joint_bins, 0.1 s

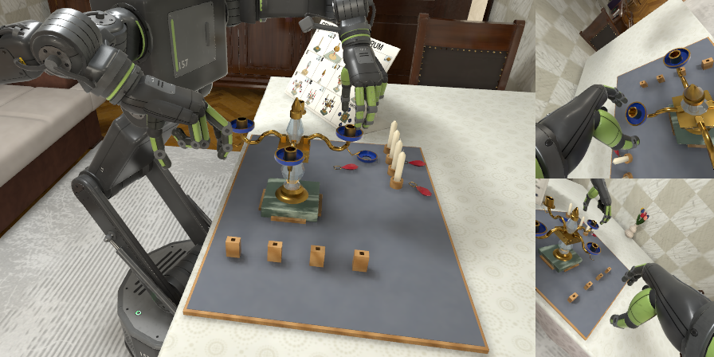R joints 74 102 -58 119 117 -57 -22, 372 -363 299, 14 11 -98, 77 61 18, 70, tips 15 4 124, 24 89 125, 6 89 125, -10 40 66, -21 39 60. L joints 91 32 -80 102 77 -66 26, 498 16 248, 1 1 -100, -69 73 0, 70, tips 15 -4 124, 23 -89 125, 6 -90 125, -10 -40 66, -21 -38 59. Torso joints 399. Base. Camera 739 -794 616, -41 74 -54, 87 49 1

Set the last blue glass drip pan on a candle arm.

128 128 128 128 128 128 128 186 128 128 128 128 128 128 128 128 128 128 128 128 128 128 128 127 138 131 132 134 128 113 187 128 128 128 128 128 128 128 128 128 128 128 128 128 128 128 128 128 128 128
